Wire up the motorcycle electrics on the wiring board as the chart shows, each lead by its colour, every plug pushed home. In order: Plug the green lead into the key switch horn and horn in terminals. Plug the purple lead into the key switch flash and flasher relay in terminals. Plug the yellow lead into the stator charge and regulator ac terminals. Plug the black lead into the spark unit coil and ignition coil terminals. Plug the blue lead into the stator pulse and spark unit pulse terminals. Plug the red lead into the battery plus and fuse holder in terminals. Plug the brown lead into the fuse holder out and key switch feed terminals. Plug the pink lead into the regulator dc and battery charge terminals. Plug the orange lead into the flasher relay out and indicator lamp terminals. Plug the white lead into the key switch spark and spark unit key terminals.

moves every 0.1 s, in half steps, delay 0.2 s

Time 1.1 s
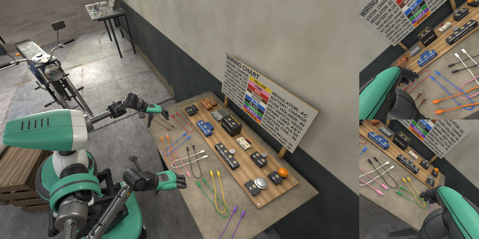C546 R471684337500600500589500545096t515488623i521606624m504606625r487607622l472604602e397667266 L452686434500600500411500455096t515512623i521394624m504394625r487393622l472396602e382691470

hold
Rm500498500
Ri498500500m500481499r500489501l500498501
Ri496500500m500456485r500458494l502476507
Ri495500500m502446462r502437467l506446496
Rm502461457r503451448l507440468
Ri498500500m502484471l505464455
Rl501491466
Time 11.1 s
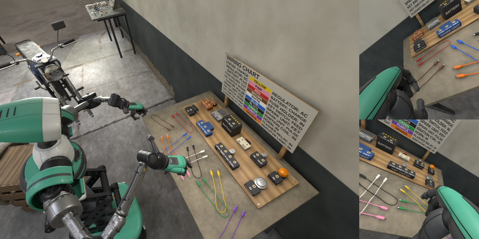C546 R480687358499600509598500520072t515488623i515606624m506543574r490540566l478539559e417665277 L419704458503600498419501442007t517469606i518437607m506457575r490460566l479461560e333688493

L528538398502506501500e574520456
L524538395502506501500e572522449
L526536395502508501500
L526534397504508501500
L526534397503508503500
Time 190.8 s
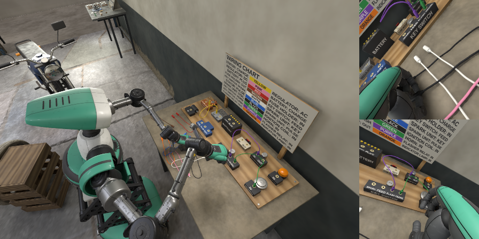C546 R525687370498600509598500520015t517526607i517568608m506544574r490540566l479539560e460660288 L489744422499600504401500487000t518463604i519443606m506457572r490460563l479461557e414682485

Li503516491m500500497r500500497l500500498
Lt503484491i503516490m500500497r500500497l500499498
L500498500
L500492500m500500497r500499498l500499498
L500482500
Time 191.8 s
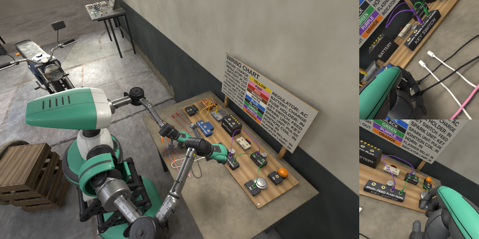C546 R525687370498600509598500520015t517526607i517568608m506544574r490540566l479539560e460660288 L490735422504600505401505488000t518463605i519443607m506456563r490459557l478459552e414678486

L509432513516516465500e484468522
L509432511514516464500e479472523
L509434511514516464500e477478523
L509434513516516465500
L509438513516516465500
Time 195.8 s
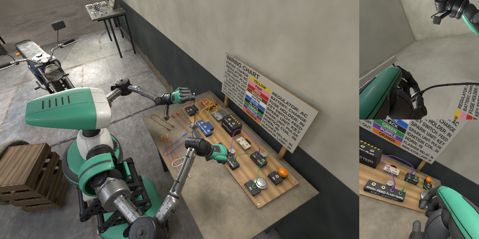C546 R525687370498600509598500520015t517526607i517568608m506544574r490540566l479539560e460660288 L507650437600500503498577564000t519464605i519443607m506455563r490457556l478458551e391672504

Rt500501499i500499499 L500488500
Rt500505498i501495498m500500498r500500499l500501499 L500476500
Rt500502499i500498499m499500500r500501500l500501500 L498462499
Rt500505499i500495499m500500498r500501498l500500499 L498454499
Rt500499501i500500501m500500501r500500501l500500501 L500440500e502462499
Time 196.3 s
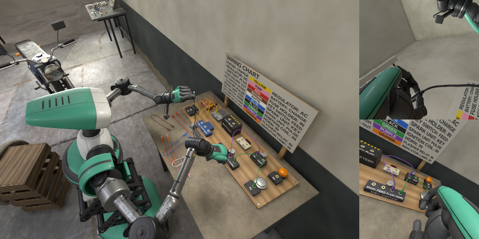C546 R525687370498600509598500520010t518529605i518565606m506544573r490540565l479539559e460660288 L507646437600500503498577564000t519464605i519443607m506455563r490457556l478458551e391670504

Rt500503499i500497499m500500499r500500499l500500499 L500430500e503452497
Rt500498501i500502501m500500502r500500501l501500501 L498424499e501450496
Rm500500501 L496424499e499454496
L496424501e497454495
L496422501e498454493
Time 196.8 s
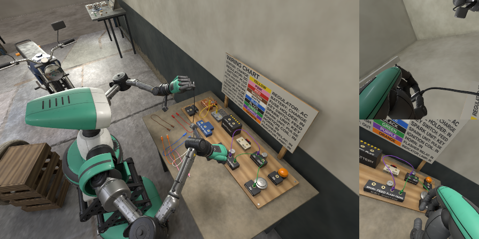C546 R525687370498600509598500520009t518530606i518564607m506543574r490541565l479539559e460660288 L507631437600500503498577564000t519464605i519443607m506455563r490457556l478458551e392662504

L498424499e499448489
R499498502502500501500 L498422499e495446486
R494500515510498503500 L498422499e495448486
R485502533519498505500 L498424501e498454485
R476506558531496506500 L499426502e498456483
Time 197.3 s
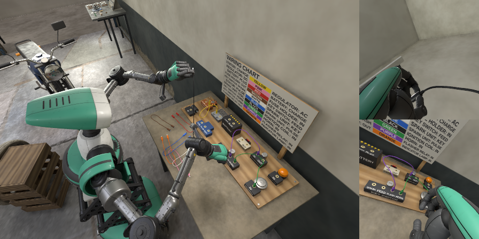C546 R525687370498599510598500520011t517529606i518565607m506543574r490541566l479539560e460660288 L507611437600500503498577564000t519464605i519443607m506455563r490457556l478458551e391649502

R471508577541496509500 L500426500e497454481
R466510588549494511500 L500428500e495454480
R463512591551494512500 L498436499e497460481
R462514593551492512500 L498452499e498472485
R464514594549494511500 L498466499e499480489
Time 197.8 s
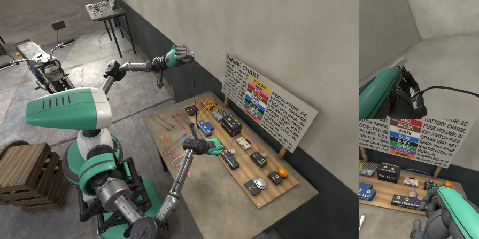C546 R517689391488589544597501524011t517529606i518565607m506543574r490541566l479539560e460662288 L507592438600500502498577564000t519464605i519443607m506455563r490457556l478458551e391635496

R471516583537496510500 L500482500e500490494
R477516570523498506500 Le501496498
R484516552512498503500
R488508536
R495506519
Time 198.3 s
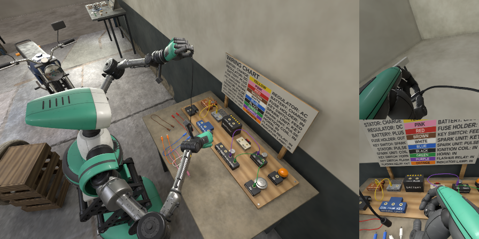C546 R510692410481574565596501528011t517529606i518565607m506543574r490541566l479539560e464664291 L507587437600500503498577564000t519464605i519443607m506455563r490457556l478458551e390633495

hold
hold
hold
hold
L500500500
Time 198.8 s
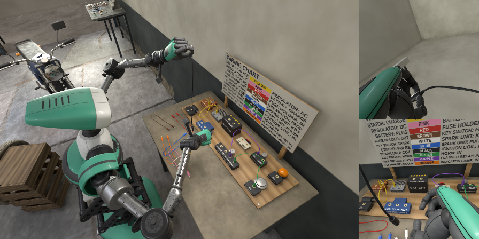C546 R509693413480573566596500528011t517529606i518565607m506543574r490541566l479539560e466664294 L506587437600500503498577564000t519464605i519443607m506455563r490457556l478458551e390633495

R499500498 Lt501485492i504516488
hold
hold
hold
hold
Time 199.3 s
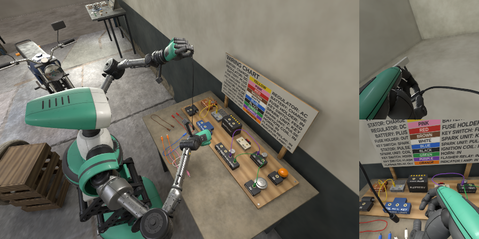C546 R509693413480573566596500528011t517529606i518565607m506543574r490541566l479539560e466664294 L507587438600500503498577564000t518464605i519443607m506455563r490457556l478458551e391633495

hold
hold
hold
hold
hold
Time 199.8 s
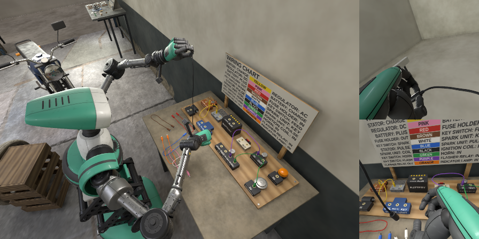C546 R509693413480573566596500528011t517529606i518565607m506543574r490541566l479539560e466664294 L507587437600500503498577564000t518464605i519443607m506455563r490457556l478458551e391633495

hold
hold
hold
hold
hold
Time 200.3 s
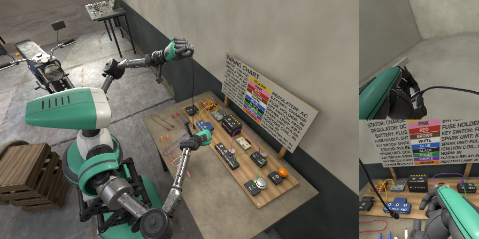C546 R509693413480573566596500528011t517529606i518565607m506543574r490541566l479539560e466664294 L507587437600500503498577564000t518464605i519443607m506455563r490457556l478458551e391633495

hold
hold
R491498510500500492500
R481496524500500484500
R471496538502500478500
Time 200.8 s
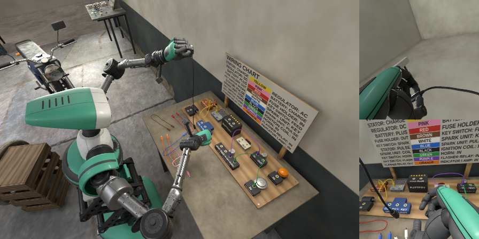C546 R509693413481573566596500528011t517529606i518565607m506543574r490541566l479539560e466664294 L507587437600500503498577564000t518464605i519443607m506455563r490457556l478458551e391633495

R469498546502500478500
R474500543502500484500
R484498537502500492500
R490500528
R494500521501500498500
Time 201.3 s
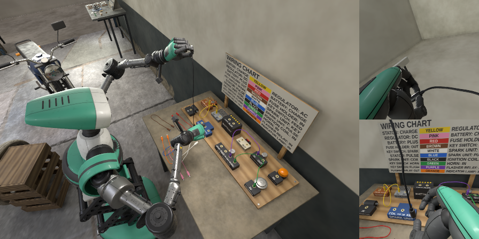C546 R503693423493574567595484528011t517529606i518565607m506543574r490541566l479539560e470664300 L507587438600500503498577564000t518464605i519443607m506455563r490457556l478458551e391633495

hold
hold
hold
R502500501
R505500503502500499500
hold
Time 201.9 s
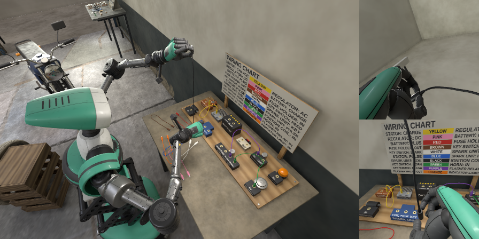C546 R502693426493574567594483528011t517529606i518565607m506543574r490541566l479539560e471664302 L507587437600500503498577564000t518464605i519443607m506455563r490457556l478458551e391633495

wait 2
Rt500503500i500498500
Rt500505500i500496500
R502498501i500495500
Ri500495500
Ri501495500
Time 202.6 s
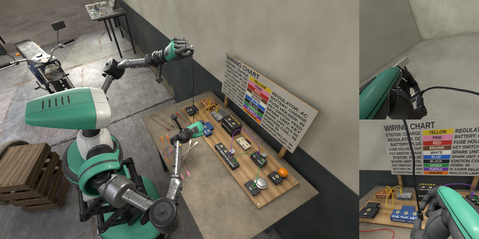C546 R503693427494573568594482528006t518532606i518563607m506543574r490541566l479539560e471665302 L507587437600500503498577564000t518464605i519443607m506455563r490457556l478458551e391633495

Rt500501500i501495500
Rt500500499i500498499
Rt501508495i501492495m500500498r500500498l500500498
Rt502516491i503487491m500500497r500500497l500500497
Rt502517490i503485490m500500497
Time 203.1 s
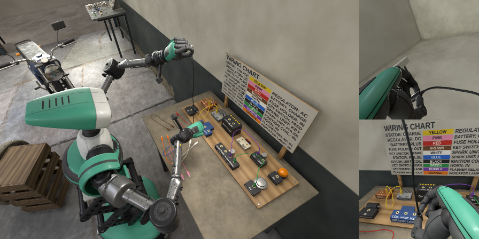C546 R503693427494573568594482528003t517533607i519558608m506543574r490541566l479539560e471665302 L507587437600500503498577564000t518464605i519443607m506455563r490457556l478458551e391633495

Rt502517490i504483489m500500497r500500497l501500497
R500500500t502518490m500500497r500500497
R500502500m500500497l501500498
Rm500500497r500500497l500500498
hold
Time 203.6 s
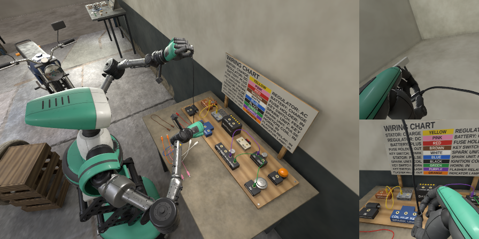C546 R503693427494573568594482528001t518535606i518558608m506544569r491540561l479539556e471665302 L507587437600500503498577564000t518464605i519443607m506455563r490457556l478458551e391633495

Rt502518489m500500497r499501497l500500498
hold
hold
R502490499500502494500m500501498r500501499l500501499 L499508502493502502500
R503480495499502489500 L499520504486504507500
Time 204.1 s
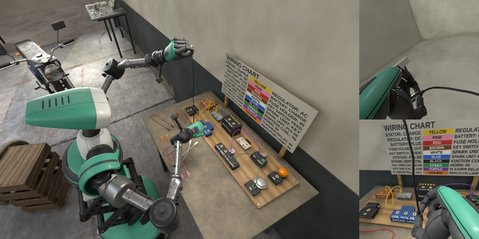C546 R503693427494573568594482528001t518535606i518557608m506544565r490541557l479539553e472665302 L507587437600500503498577564000t518464605i519443607m506455563r490457556l478458551e391633495

R504466493496504482500e497484495 L497536505478506511500
R505456491496506476500i504482488r500501499l500501499 L495546505474506514500e490516514
R505444489494508469500 L492558506466508518500
R509438484493510465500 L489566509459510520500
R509428482492510461500 L491580512454510525500
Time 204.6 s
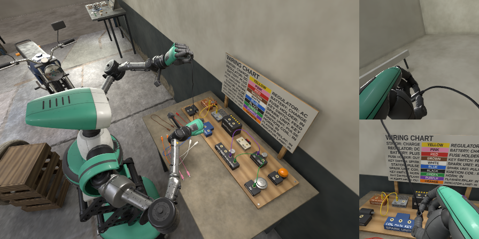C546 R505686425506575566592470525001t518535606i518557608m506545563r490542556l478541551e471663302 L506595438600508498494586551000t518464605i519443607m506455563r490457556l478458551e390636497

R512424480491512456500 L492584512450510526500e491550525
R512422480491512456500 L493586511450512526500e492550523
R512424480491512456500 L494588509450512526500e492556521
R512422485492510454500 L494586509450512526500e493554517
R512430485492510454500 L495592509447512527500e496558514
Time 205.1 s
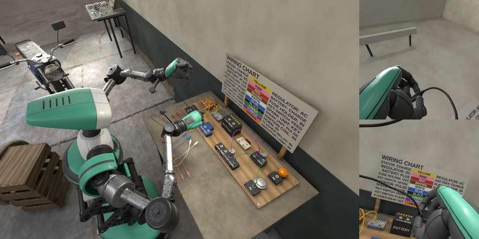C546 R509665420542570558576438520001t518535606i519557608m506545563r490542556l478541551e470658301 L503618441594525479476597509000t518464605i519443607m506455563r490457556l478458551e387650504

R514426487492512454500 L497586505448512525500e492552512
R512428487491512456500 L498588499450512526500
R509426488491512456500 L500586494450512526500
R507426489492512454500e500482506 L503586490449512528500
R503426495492512454500 L504586485449512528500
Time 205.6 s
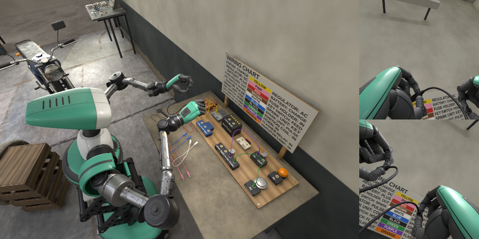C546 R513646416572551547548414520001t518535606i519557608m506545563r490542556l478541551e470655303 L502641440585531456454584470000t518464605i519443607m506455563r490457556l478458551e386665507

R502426501492512454500 L504586478450512526500
R500426506493512457500 L505586474448512525500e511560491
R499424512493510457500 L508586471448512525500e511558489
R496424514492510454500 L510586472450512526500e510560484
R494424513492512454500 L508586469450514526500e508574477
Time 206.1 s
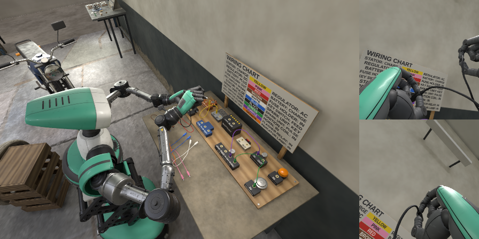C546 R515626416591522536514404523001t518535606i519557608m506545563r490542556l478541551e472651307 L503663434572523435434551444000t518464605i519443607m506455563r490457556l478458551e388680505

R494424513492512454500 L508582471452512524500e503584472
R494426515491510456500 L507578475456510523500e499588465
R496424514492510454500 L508564479464508519500e497578466
R499424512492510454500 L508552486469506514500e496562468
R503430511493510459500 L506538487477504510500e497542479
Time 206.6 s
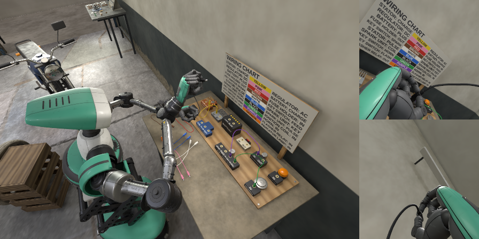C546 R514608419596491528482406530001t518535606i519557608m506545563r490542556l478541551e473647312 L505681428563509422422514439000t518464605i519443607m506455563r490457556l478458551e389696499

R501434511494510461500 L504524493483504508500e497524487
R499446510494508467500 L502512494e500510494
R497456510495506474500
R498466506497504481500
R501478504497504487500
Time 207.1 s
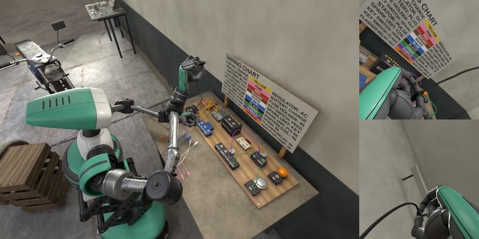C546 R514589422589459521454420538001t518535606i519557608m506545563r490542556l478541551e473642317 L506688425559501420420499441000t518464605i519443607m506455563r490457556l478458551e389706494

R499488502498502491500
hold
hold
R500500500
hold
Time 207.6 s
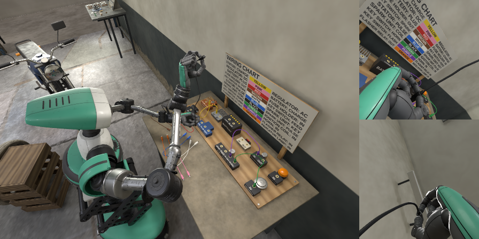C546 R514586422586453520449424540001t518535606i519557608m506545563r490542556l478541551e473642318 L506688425559501420420500441000t518464605i519443607m506455563r490457556l478458551e389706494

Lt501492497i502509495
Lt500499500i500501500
Lt500501500i500499500
Lt500501500i499499500
Lt500502499i500499499
Lt500502499i500498499
Lt500507501i499491500m500501504r500501502l500501501
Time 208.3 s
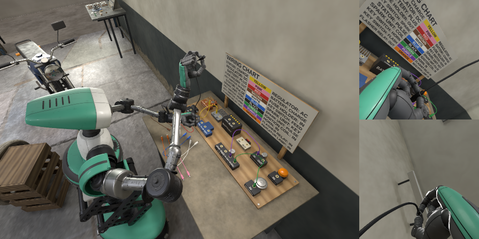C546 R514586422586453520449424540001t518535606i519557608m506545563r490542556l478541551e473642318 L506688425559501420420500441003t518466606i518441607m506455563r490457556l478458551e389706494

Lt499508502m500501506r500502506l501503503
Lt499505501i499495501m500500506r500501505l501502505
Lm500500506l500501503
Lm500501505r500500502l500500502
Lm500501504r500500502l500500502
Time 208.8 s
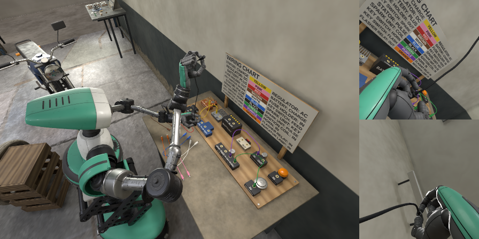C546 R514586422586453520449424540001t518535606i519557608m506545563r490542556l478541551e473642318 L506688425559501420420500441015t517474607i517432607m506456569r490459561l479461555e389706494

L497500505r500500502
L492498512r500500502l501500502
L489498518505500503500
L487498517512500508500r500501501l500500502
L488498515519500513500r500501501
